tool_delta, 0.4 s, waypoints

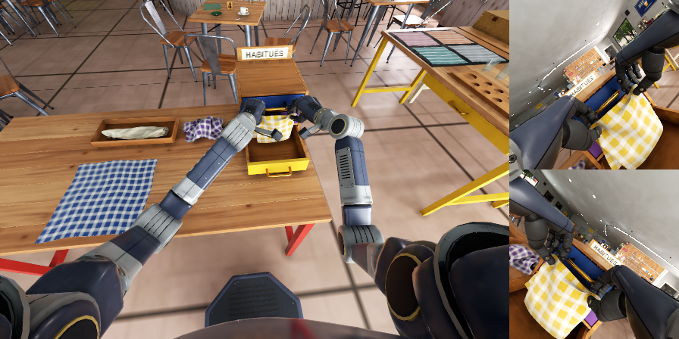R 142 459 570, -24 83 51, -36 -56 75, 0, tips 18 46 121, 22 60 126, 3 60 125, -13 54 121, -27 55 109. L 18 458 557, 13 83 54, -21 56 -81, 0, tips 18 -46 122, 22 -60 126, 4 -57 125, -13 -51 122, -28 -53 110. Base. Head -6 54. Camera 662, 0 81 58, 100 0 0

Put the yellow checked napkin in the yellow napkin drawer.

R498497503500500500501t500515493i499486495m501494497r500500500l500500500 L503502505t500482491i498517494m500507497r500500500l500500500 B500500500
